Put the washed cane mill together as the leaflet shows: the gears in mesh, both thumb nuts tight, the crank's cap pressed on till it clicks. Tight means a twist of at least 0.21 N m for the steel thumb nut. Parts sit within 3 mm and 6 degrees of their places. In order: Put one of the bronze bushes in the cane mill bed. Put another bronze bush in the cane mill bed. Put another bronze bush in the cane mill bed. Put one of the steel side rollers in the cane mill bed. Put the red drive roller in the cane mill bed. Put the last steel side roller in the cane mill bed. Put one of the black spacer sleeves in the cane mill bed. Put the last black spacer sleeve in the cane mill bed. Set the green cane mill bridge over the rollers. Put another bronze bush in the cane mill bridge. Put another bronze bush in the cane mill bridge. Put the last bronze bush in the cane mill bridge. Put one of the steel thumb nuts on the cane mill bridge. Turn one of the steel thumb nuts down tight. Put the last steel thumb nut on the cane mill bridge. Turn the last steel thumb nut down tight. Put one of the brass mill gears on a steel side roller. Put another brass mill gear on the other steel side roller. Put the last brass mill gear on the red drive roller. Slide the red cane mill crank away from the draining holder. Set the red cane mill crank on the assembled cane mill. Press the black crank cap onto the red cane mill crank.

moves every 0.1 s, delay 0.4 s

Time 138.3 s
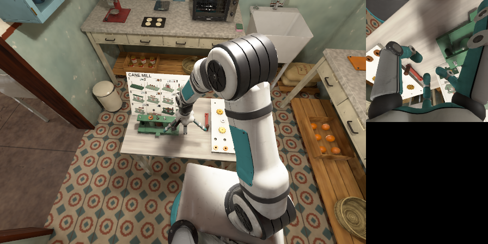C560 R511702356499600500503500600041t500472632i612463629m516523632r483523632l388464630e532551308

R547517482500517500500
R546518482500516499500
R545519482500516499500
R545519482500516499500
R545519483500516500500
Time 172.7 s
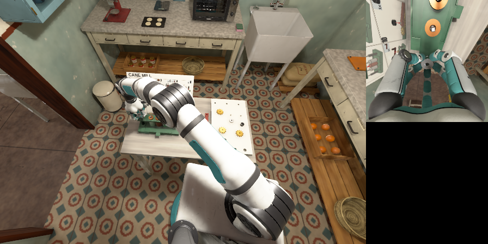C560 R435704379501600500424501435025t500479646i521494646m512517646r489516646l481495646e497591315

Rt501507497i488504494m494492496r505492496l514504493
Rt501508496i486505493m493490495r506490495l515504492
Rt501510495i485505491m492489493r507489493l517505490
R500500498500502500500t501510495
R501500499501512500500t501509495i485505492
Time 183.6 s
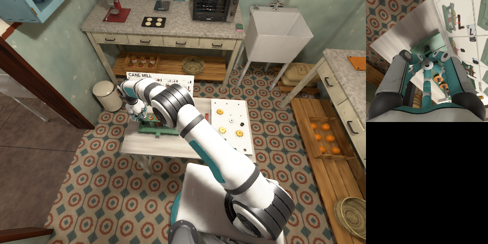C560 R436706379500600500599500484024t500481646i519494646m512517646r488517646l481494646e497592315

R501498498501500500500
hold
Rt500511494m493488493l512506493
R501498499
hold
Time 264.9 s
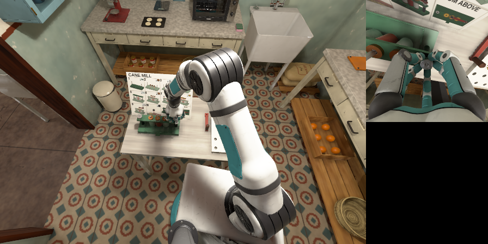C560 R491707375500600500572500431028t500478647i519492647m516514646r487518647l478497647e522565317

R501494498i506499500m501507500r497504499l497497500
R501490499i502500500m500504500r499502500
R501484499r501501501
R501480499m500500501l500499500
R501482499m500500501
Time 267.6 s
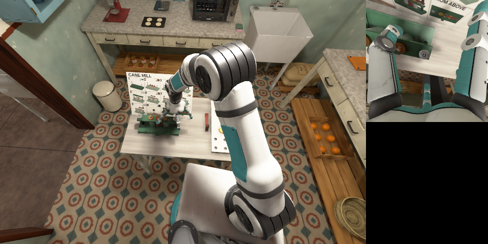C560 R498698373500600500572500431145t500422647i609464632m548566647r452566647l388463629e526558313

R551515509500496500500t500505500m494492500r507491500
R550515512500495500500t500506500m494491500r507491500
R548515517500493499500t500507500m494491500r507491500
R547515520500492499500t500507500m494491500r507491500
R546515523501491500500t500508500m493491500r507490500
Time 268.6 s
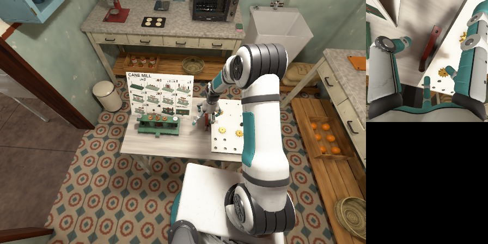C560 R548715388499600500584500446091t500441647i609464632m531542647r471540647l388463629e551569328

R521509518501494500500t500505500
R512506511501496500500t500503499m498497499r502498499
R506502504t500501500m499499500r500499500
Rt500502500r499500500
Rr499501500
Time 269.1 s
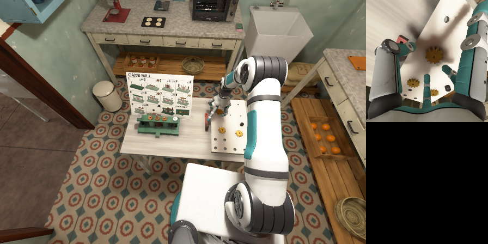C560 R565722402500600499592500461077t500452647i609464632m527537647r474537647l388463629e560583335

R500499499
hold
hold
hold
hold
hold
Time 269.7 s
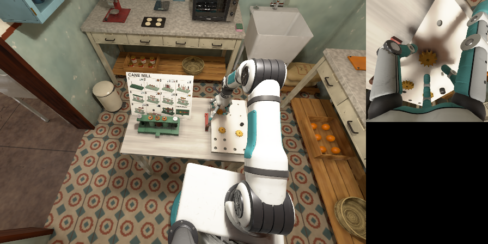C560 R567723404500600500593500462074t500455647i609464632m526536647r473537646l388463629e561584335

R501504498t500503500m498497500r501498500
R501510498t500505500m496495500r503496500
R500512498t500505500
R500510498t500505500m496495499r503496500
R501507499t500505500m497495499r503496500
R501504499t500505500m497495500r503496500
R501501499t500505500m497496500r503496500
Rt500505500m497496500r503496500
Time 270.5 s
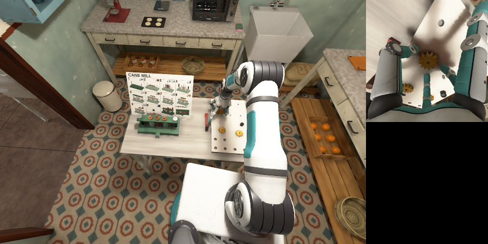C560 R566728403500600500593500462065t500460647i609464632m523532647r476533646l388463629e561588337

Rt500505500m499500500r503496500
R500500499t500505500m500501500r501499500
Rt500505500r500501500
Rt500505500
Rt500505500
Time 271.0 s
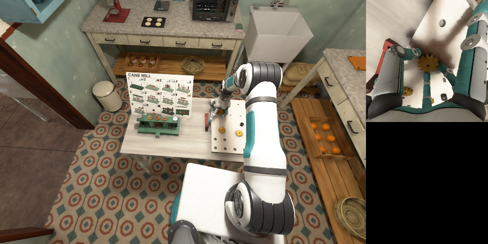C560 R567729403500600500593500462051t500468647i609464632m520527647r479528647l388463629e561589337

Rt500502499m498497499r502497499
Rt500506496i501500499m495493497r505493497l502501503
Rt500510494i498501502m493490495r508489495l505502504
Rt500512494i495502504m492491496r508490496l506502505
Ri495502504r508493497l506502505
Rt500510496i495502504l506502505
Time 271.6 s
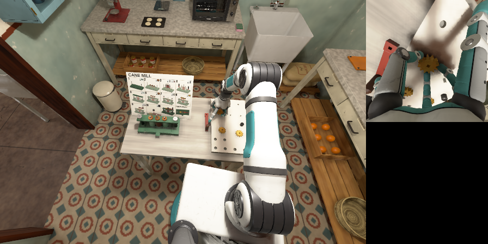C560 R567729403500600500593500462045t500475646i608465633m519526646r480526646l388463630e561589337

Ri494502504l506502504
Rm492492496l506502504
Rt500510495l506502504
Ri496501502l506502504
Ri495501503m491492496r508493496l507502504
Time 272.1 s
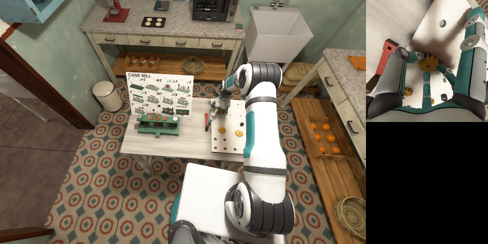C560 R567730403500600500593500462043t500475645i602467639m519525646r481525646l397466637e561589337

Ri495501503l507502504
Ri496501502l507502503
hold
hold
Ri498501501r509493496
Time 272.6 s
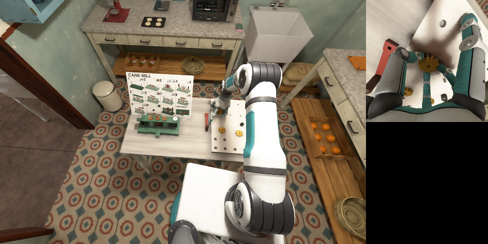C560 R567730403500600500593500462043t500476645i594469643m519525646r481525646l407470643e561589337

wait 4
R500491498
R499481498
R495469496500498500500
R490462491500496500500t500510496i499501500m490492496r510494496
R483458487500493500500
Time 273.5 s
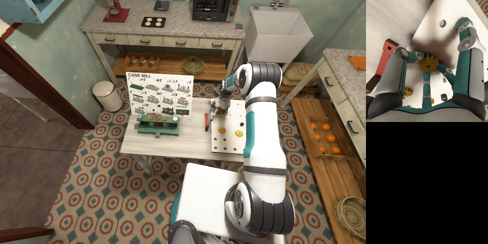C560 R566729403500600500593500462043t500476645i590470645m519525646r481525646l411471645e561588337

R478457484500491500500
R474458483500489500500m489492495r509493496
R472460483499488500500
R469463483499487500500
R467464483499486500500
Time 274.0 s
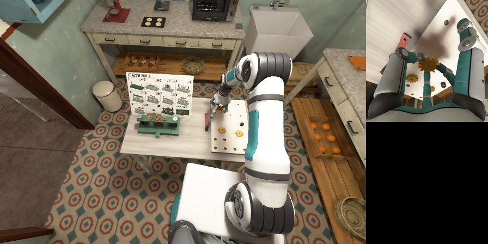C560 R559708398500600501596500472043t500476646i589471645m519526646r482526646l411471645e557570328

R466465483500486500500
R465466483500486501500
R463468484499485501500
R462469485499484500500m488492495r510493496
R461471486499483500500
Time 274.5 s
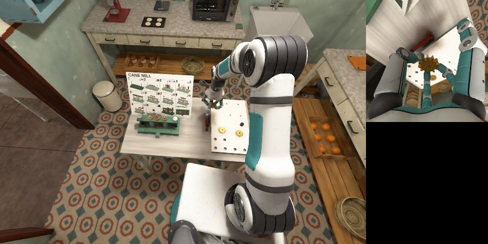C560 R543690390501600501600499494043t500476646i589471645m519526646r481526646l411471645e548554316

R459472487500483500500
R458473488500483501500
R457475488500482501500
R456478490499481500500
R454480491499481500500
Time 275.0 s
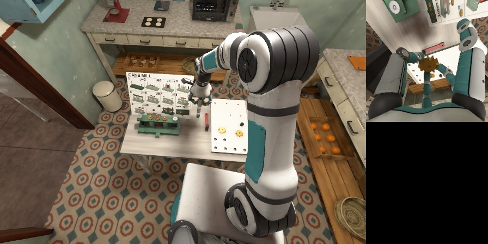C560 R521673382501600500597499525043t500476646i589471645m519526646r481526646l411471645e540546304

R453484493500480501500m488491494r511492495
R452488494500479501500
R451494497500479500500
R451501499500480500500
R453511501500480501500
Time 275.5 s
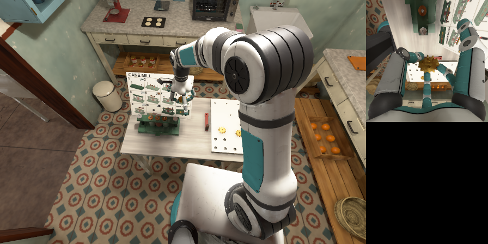C560 R496661377501600500581500558043t500476646i589471645m519526646r481526646l411471645e532544299

R457520503500481501500
R464529504500484501500
R471537504500487501500
R479544503501491501500
R486546502501494501500t500509496m487492494r512493495
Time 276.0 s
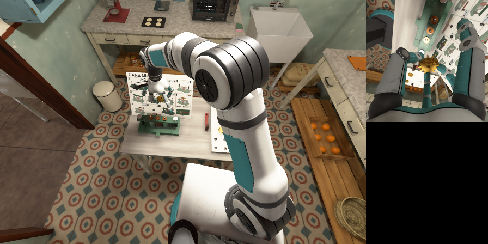C560 R469663377501600500552500585043t500476646i589471645m519526646r481526646l411471645e519554304

R493544502501496501500
R497539501
R499528499500499500500
R500517498
R501508499
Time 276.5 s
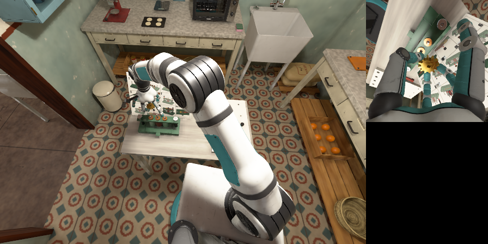C560 R455689380500600500534500594043t500476646i589471645m519526646r481526646l411471645e509570312

R501501499
hold
hold
hold
hold
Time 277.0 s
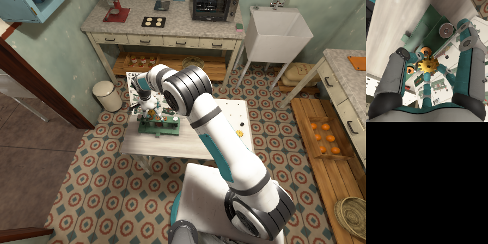C560 R455699380501600500533500594043t500476646i589471645m519526646r481526646l411471645e506576315

hold
R498500493
R495502489
R495503490501501500500t500508497m486492494r513493495
R498502493
R500502496
R500502498
R501502499
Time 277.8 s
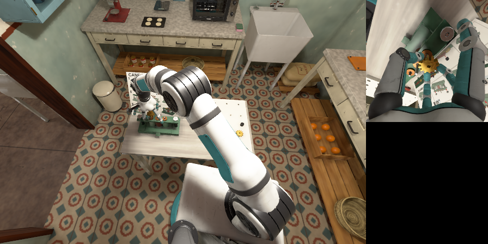C560 R453700377500600500534500594043t500476646i589471645m519526646r481526646l411471645e505576314

R501501499
R501503499
R501504498
R501502498
hold
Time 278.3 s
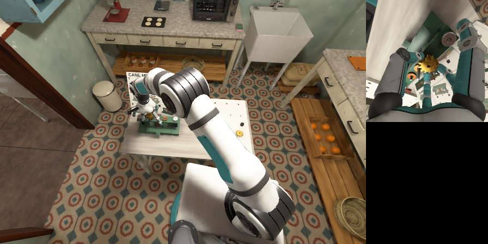C560 R452702376500600500534500594043t500476646i589471645m519526646r481526646l411471645e505577314

hold
R501500499
R501502499500499500500m485491493r514492494
R501503499
R501503499
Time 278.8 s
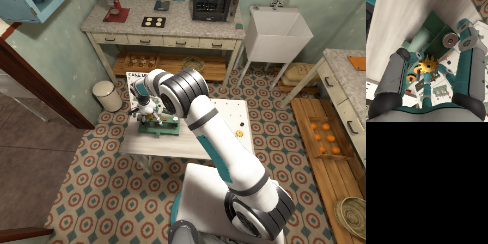C560 R452703376500600500534500594043t500476646i589471645m519526646r481526646l411471645e504577314

hold
Rm485492494
hold
hold
Rt500504498m493496497r507496497
